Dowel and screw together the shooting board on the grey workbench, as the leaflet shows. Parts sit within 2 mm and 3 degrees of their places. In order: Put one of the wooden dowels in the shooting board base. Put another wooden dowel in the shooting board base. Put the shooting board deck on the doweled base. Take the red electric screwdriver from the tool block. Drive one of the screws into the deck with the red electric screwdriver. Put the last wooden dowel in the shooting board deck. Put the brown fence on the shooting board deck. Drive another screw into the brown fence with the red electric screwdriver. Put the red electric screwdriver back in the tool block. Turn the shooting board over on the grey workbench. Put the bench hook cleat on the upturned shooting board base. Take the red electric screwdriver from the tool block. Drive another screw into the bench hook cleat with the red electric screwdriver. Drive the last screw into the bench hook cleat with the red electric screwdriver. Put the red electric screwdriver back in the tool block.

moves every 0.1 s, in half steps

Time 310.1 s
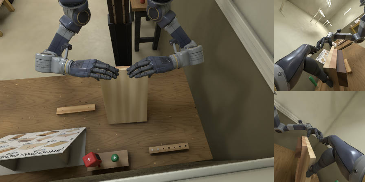C562 R472624335572569491568427493096t525475618i521604625m504607625r487606622l472604602e380659382 L505624338431569477566573521096t527527616i521394624m504394626r488394622l472395602e583657405

R521576566 L470578564t501453511e448594585
R520580559t500547510 L473582556t496452512e435592590
R518576560t501547510 L475580554t498452512e422586591
R517576558t504547510 L475580554t499452511e409578588
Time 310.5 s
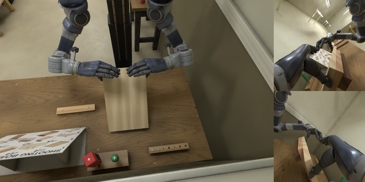C562 R471641346573568491568427493096t514475618i521604625m504607625r487606622l472604602e386674402 L503641350430568477565573521096t520527617i521394624m504394626r488394622l472395602e574672422

R516580554 L473582549t500453511e399568581
R517578543 L474578537t502453511
R520570533 L476572530t503453511
R520560525t513546510e645532556 L477562522
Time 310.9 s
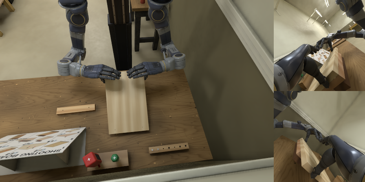C562 R470657354573567490567426493096t509476618i521604625m504607625r487606622l472604602e406685421 L502657357430567476564574521096t513526617i521394624m504394626r488394622l472395602e554684437

R521550519e661520535 L477554513t506454511
R521546516t514545510e653506519 L478550511t508454511
R521544516t515545510e624496515 L478546511
R520532515t516545510e585490512 L475532508t511455511
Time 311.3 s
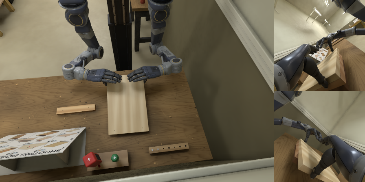C562 R470669356574567490567426493096t510476617i521604625m504607625r487606622l472604602e432687426 L502670360430567476564574521096t510525617i521394624m504394626r488394622l472395602e535687440

R521524513e558490514 L475522505e409500484
R521520513t515546510e544492513 L475518505t512455511e427498487
R520520512t516545510e539492512 L475518505e438496491
R520518512e534492513 L475518505t512454512e446494495
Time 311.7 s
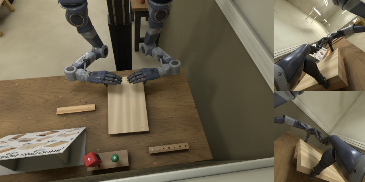C562 R470676358573567490567426493096t512476618i521604625m504607625r487606622l472604602e439686428 L502676361430568476564574521096t511527616i521394624m504394626r488394622l472395602e523687438

R520516512e531492513 L477516506t512454512e453494497
R520510512t516545510e527494511 L475508505t512454512
hold
Lt514455512
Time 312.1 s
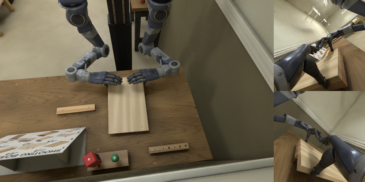C562 R470678358573568490568427493096t511477618i521604625m504607625r487606622l472604602e440686429 L502678362431568476565573521096t510527616i521394624m504394626r488394622l472395602e520687438

Rt518544509 Lt515455512
R519500507t512528509i500496501m500495500r500496500l500497502 L480500501
R504500505505504491500t506515507i500488501m500488500r500488500l500491505 L494500502504500517500t516455512
R487498503508510494500t504512505 L510498502509498521500t516456511e503500503
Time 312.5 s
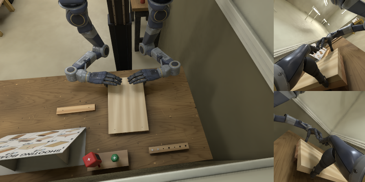C562 R470678358573568490568427493096t511477618i521601626m504604625r487604622l472603603e440686429 L502679362431568477565573521096t511524617i521394624m504394626r488394622l472395602e521687438

R471496503510514497500t504511505i500493499m500488500r500489500l501491504e509498505 L523494502512496521500
R464488504510516500500i500494499m500490500r500496500l501492503 L531488503515496518500t509470505
R471460503511520504500t505516506i500502500m501500500l500498501 L525466502521494519500t504482502
R480430498513524510500t503512504m500504500 L518444503524492519500t496508499
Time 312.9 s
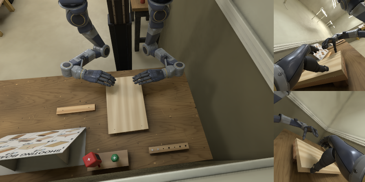C562 R463674358569571486568430479086t514488623i521589626m504589625r487592622l473591609e441686429 L509675362423561483554578533076t526485628i521394624m504394626r488394622l472395602e527688439

R481414493516526513500t501512503i500500501m500501500r500496500l500499500 L515428511527490520500t490523497
R479406487516528513500t500503500i500498500m500496500r500497500l500497501 L512422518528490518500t490525496
R475406482514530514500t500509499i500498499r500496500 L509420524528492518500t493518496
R475412482514528514500m500496500e345480428 L507420530528492518500
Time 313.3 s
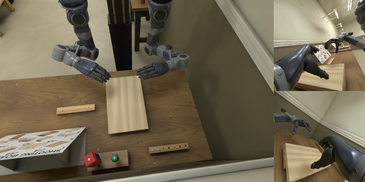C562 R457655355557580482569442457076t515499625i521590626m504589625r487589622l472590609e417687422 L512658366416553489540575552096t516509624i521394624m504394626r488394622l472395602e530688439

R485432479514528514500t500508499i500498499e383468418 L508420532529490520500
R495458475514530514500i500496500 L512422527529490520500
R505498472514530514500t501515500i500491500m500495499 L517430520529492520500
R511534470514530514500t500501500i500498500m500499500 L521436513529492520500
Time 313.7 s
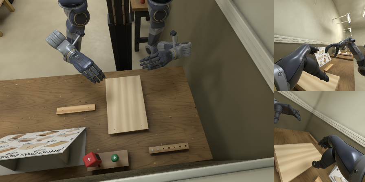C562 R455647349543588481563456436063t515508624i521586625m504587625r487588622l472590609e397681406 L514641372410542493525566570096t515512623i521394624m504394626r488394622l472395602e533687439

R507558468514528514500 L529444504529492520500
R497568468513528515500 L536454496528492518500
R478566467514528517500m500501500 L541466484528492518500
R459558463514528517500 L545476470529492520500
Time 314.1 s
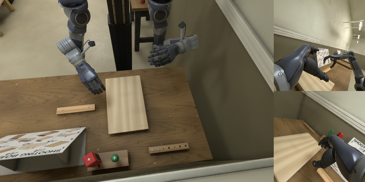C562 R454661341528595483551471420064t515508624i521586625m504586625r487588622l472590609e403683409 L521630371405530495512552585096t515512623i521394624m504394626r488394622l472395602e547685440

R441550463516530516500t500499500 L552486459529490520500
R429544465516530516500 L558494454528490518500
R427540465514528517500e478492492 L563498453528490518500
R428540463514528517500e474490488 L564502449528490518500
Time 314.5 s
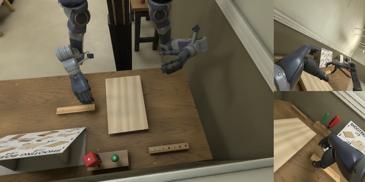C562 R439672333513599490535486407065t515507624i521586625m504587625r487588622l472590609e401683409 L534628360402517494500532595096t515512623i521394624m504394626r488394622l472395602e559681439

R430542462514528517500e480490485 L565504446528490518500
R434546464514528514500e485494489 L563504448528490518500
R449550472509520511500 L555508454527492517500
R466552481506512508500 L543514464523492515500
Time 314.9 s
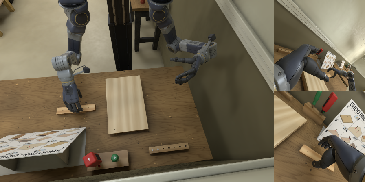C562 R425682325502600499517498401065t515507624i521586625m504587625r487588622l472590609e399682407 L548629349401505490491511599096t515512623i521394624m504394626r488394622l472395602e570676437

R484548493 L526520481517494512500
R494538499 L507522496512496508500
R498520501 L498514501
R498506501498502501500
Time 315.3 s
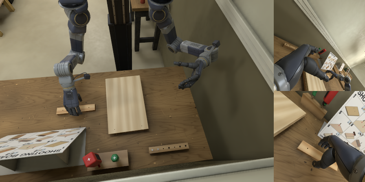C562 R423691324500600500515500401065t515507624i521586625m504587625r487588622l472590609e403684411 L551633346401499487487500599096t515512623i521394624m504394626r488394622l472395602e569677437

L498500501
hold
hold
R500498503
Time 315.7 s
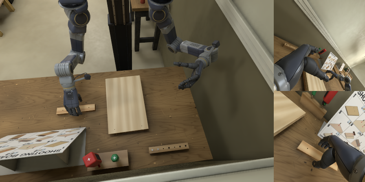C562 R423691324500600500514500401065t515507624i521586625m504587625r487588622l472590609e403684411 L551633346401499487487500599096t515512623i521394624m504394626r488394622l472395602e569677437

R500506503
R498522501
R499530498500498500500
R499530498
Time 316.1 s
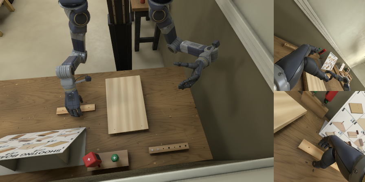C562 R423696323500600500515500401065t515507624i521586625m504587625r487588622l472590609e406685413 L551633346401500487487501599096t515512623i521394624m504394626r488394622l472395602e569677437

R498520501
R500510503
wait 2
R498498501
hold
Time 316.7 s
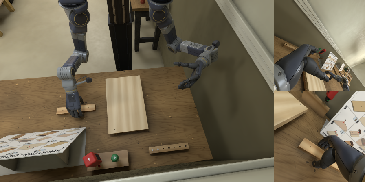C562 R423698323500600500515500401065t515507624i521586625m504587625r487588622l472590609e408685415 L551633346401500487487501599096t515512623i521394624m504394626r488394622l472395602e569677437

hold
R497498500
hold
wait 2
Rt500505500i500494500m500495500r500495500l500495500 Lt500492501i500508501m500508499r500508499l500506503
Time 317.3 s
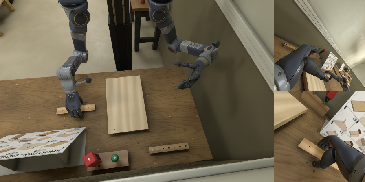C562 R422698323500600500515500401065t515507624i521586625m504587625r487588622l472590609e407685415 L551633346401500487487501599096t515512623i521394624m504394626r488394622l472395602e569677437

Lt500488501i500512501m500512499r500511499l500509505
Rt500505500i500494500m500495500r500495500l500495500 Lt500492501i500507501m500510500r500510499
Rt500505500i500495500m500495500r500495500l500495500 Lt500495500i500504500
Rt500504500i500495500m500495500r500495500l500495500 Lt500490501i500505501m500503501
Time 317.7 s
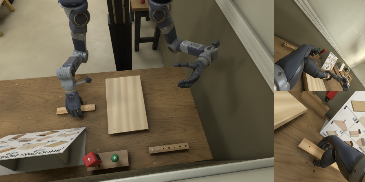C562 R422698323500600500515500401051t515513624i521579625m504580625r487581622l472582609e407685415 L551633346401500487487501599081t515501624i521405626m504405625r488405621l472404607e569677437

Rt500504500i500495500m500495500r500495500l500495500 Lt500498500i500502500m500501500
Rt500504500i500495500m500495500r500495500l500495500
Rt500504500i500496500m500495500r500495500l500495500
Rt500504500i500496500m500495500r500494500l500495500
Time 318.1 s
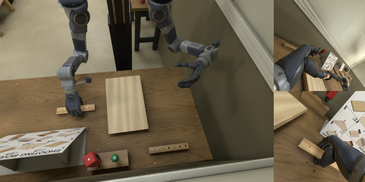C562 R422698323500600500515500401041t515518624i521573625m504574625r487575622l472576609e407685415 L551633346401500487487501599078t515500624i521406626m504406625r488405621l472404607e569677437

Rt500504500i500496500m500495500r500494500l500495500 Lt500501500
Rt500504500i500496500m500495500r500494500l500495500
Rt500501500i500501500m500499500r500495500l500495500
Rt501518496i500493498m500496498r500497499
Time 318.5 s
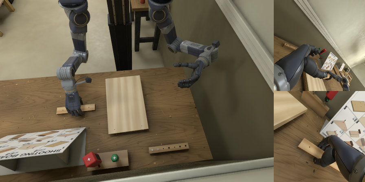C562 R422698323500600500515500401038t515518625i521571625m504571626r487570622l472570609e407685415 L551633346401500487487501599079t515500624i521406626m504406625r488405621l472404607e569677437

Rt503536489i499484496m500492497r501495498
Rt505547480i499477492m500488495r501493498
Rt504544481i499476492
Rt504545480i500473491m501485495l501498500
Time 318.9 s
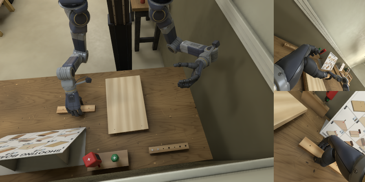C562 R422698323500600500515500401033t517522624i520571625m503571625r487570622l472569609e407685415 L551633346401500487487501599079t515500624i521406626m504406625r488405621l472404607e569677437

Ri500473491
R498492501t502544480 L496498501502500499500
R498480501l500499500 L487500500503500500500
R500464503 L477502498506500501500
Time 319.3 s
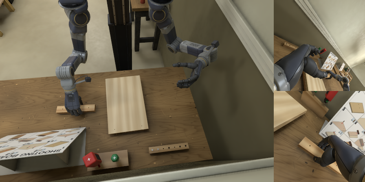C562 R422695323500600500515500401033t517522624i522571625m504570625r488569622l473567609e406685414 L550633345401500487487499599079t515500624i521406626m504406625r488405621l472404607e569677437

R503450503e463484471 L469502494508500501500
R506442501502502493500e454478460 L462500492508500501500
R510440497506506482500e455474449 L458502490508498501500
R518442493511508473500 L451504488511500501500
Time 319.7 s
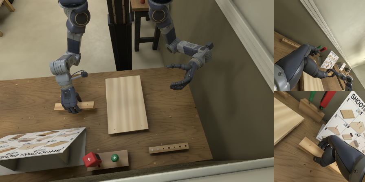C562 R425682323509600503512502401033t517522624i522571625m504570625r488569622l473566609e398681405 L541634343401500486486492599079t515500624i521406626m504406625r488405621l472404607e567678436

R525444492513508469500 L446506488513500503500e499500496
R528448493513508466500 L446506488513500503500
R530450493513510466500 L447504489513500500500
R530450493513510466500 L445504491513500500500
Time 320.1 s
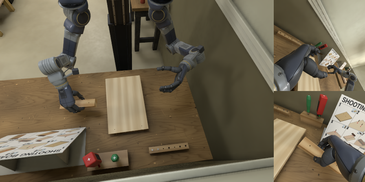C562 R432671321534593512507510401033t517522624i522571625m504570625r488569622l473566609e393675395 L529635340401500487487482597079t515500624i521406626m504406625r488405621l472404607e567678435

R529448494513508466500 L446504488514500501500
R529448494512508467500t501544480 L444504486514500501500
R529448494513510469500 L443504487513498503500
R530448496514510467500 L444504489513498503500e510494481
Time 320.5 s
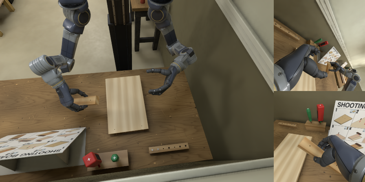C562 R440659320557580518504519402033t516522624i522571625m504570625r488570622l473566609e393672387 L517636336401500486487471595079t515500624i521406626m504406625r488405621l472404607e567678431

R530448496513510466500 L446504488514500501500e516488476
R532450494513508466500 L447504486514500501500e514488470
R532452494513508466500 L446504488514500501500
R535452495513510466500 L446504488514500501500
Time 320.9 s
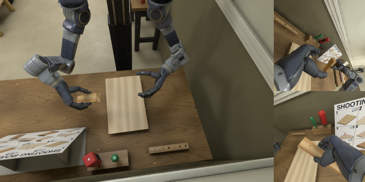C562 R448648318577560521504529404033t516522624i522571625m504570625r488570622l473566609e395670382 L505637332401500487488461591079t515500624i521406626m504406625r488405621l472404607e570675425

R535450495512510467500 L446504488511500501500
R533450496512510467500e510496490 L447504489511500501500
R532450497513510466500 L451502491511498501500
R532450497513508466500 L456500494508498501500
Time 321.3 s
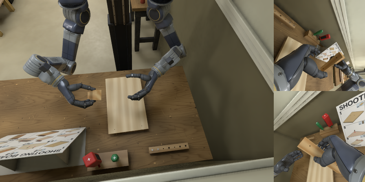C562 R455637317590540520504537407033t516522624i522571625m504570625r488570622l473566609e398669380 L495638330401500486488454588079t515500624i521406626m504406625r488405621l472404607e571673417

R530452496513508466500t501544480r501492498 L461500496
R532452497513510469500 L465500495e500492474
R532454497513510469500 L466500497501500502500
R528460500510508471500 L467502498
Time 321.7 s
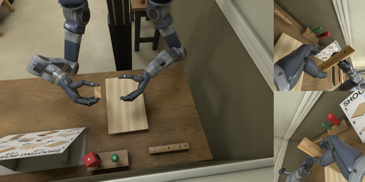C562 R463625316598511516509545411033t516522624i522571625m504570625r488570622l473566609e402670378 L486638328401500487488452587079t515500624i521406626m504406625r488405621l472404607e570672411

R524470501508506478500 L469502497500500500500
R516480500506504485500 L475502498
R510488502504502489500 L482500500
R505492503 L488500502
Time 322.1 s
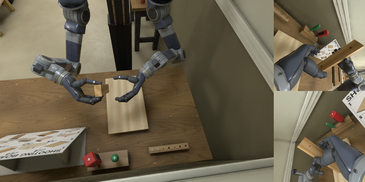C562 R466621315599500513512548413033t516522624i522571625m504570625r488570622l473566609e405672379 L480639327401500487488452587079t515500624i521406626m504406625r488405621l472404607e568672408

hold
L498498501
R500500503500500500500
hold
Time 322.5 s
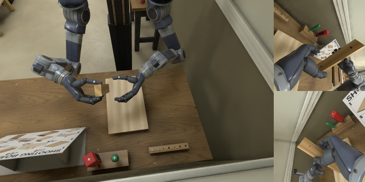C562 R466621315599500513512548413033t516522624i522571625m504570625r488570622l473566609e405672378 L480639327401500487488452587079t515500624i521406626m504406625r488405621l472404607e568672407

L490498503
L473496505503500500500
L464494504506500501500
L466496502
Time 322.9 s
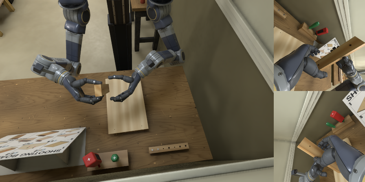C562 R466621315599500513512548413033t516522624i522571625m504570625r488570622l473566609e405672379 L474638327401500487488449585079t515500624i521406626m504406625r488405621l472404607e566671404

L472498500e495492478
L474498500
L480498501
hold
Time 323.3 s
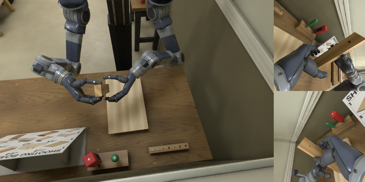C562 R466621315599500513512548413033t516522624i522571625m504570625r488570622l473566609e405672378 L469638327401500487488449585079t515500624i521406626m504406625r488405621l472404607e564670400

hold
hold
hold
R501498502
hold
L501498502
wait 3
Lt500495500i500504500m500505500r500506500l500504502
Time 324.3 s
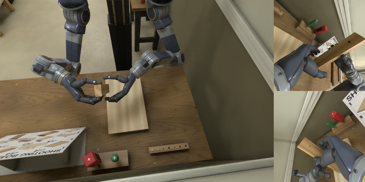C562 R466621315599500513512548413033t516522624i522571625m504570625r488570622l473566609e405672378 L470638326401500487488449585079t515500624i521406626m504406625r488405621l472404607e564670400

hold
Li500504500m500505500r500506500
Lt500496500i500504500m500505500r500506501l500504501
Lt500496500i500504500m500505500r500506501l500507501
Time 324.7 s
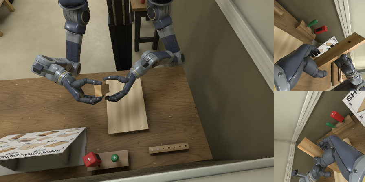C562 R466621315599500513512548413033t516522624i522571625m504570625r488570622l473566609e405672378 L470638326401500487488449585069t515495624i521411626m504412625r488412621l472409609e564670400

Lt500496500i500504500m500505500r500505500
Lt500496500i500504500m500505500r500505500l500505500
Lt500496500i500504500m500505500r500505500l500505500
Lt500496500i500504500m500505500r500505500
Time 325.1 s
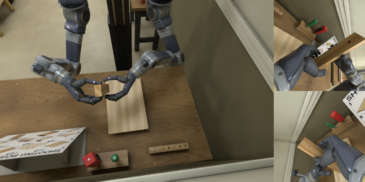C562 R466621315599500513512548413033t516522624i522571625m504570625r488570622l473566609e405672378 L469638326401500487488449585058t515491624i521416626m504418625r488419622l472417609e564670400

Lt500496500i500504500m500505500r500505500l500505500
Lt500496500i500505500m500505500r500505500l500505500
Lt500496500i500505500m500505500r500505500l500505500
Lt500496500i500505500m500505500r500505500l500505500
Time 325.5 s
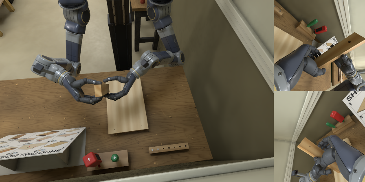C562 R466621315599500513512548413033t516522624i522571625m504570625r488570622l473566609e405672378 L469638326401500487488449585048t515486624i521421626m504424625r488425622l472423609e564670400

Lt500496500i500505500m500505500r500505500l500505500
Lt500495500i500506500m500505500r500505500l500505500
Lt500495500i500506500m500502500r500500499l500505500
Lt500495500i500506500m500499500r500499500l500505500
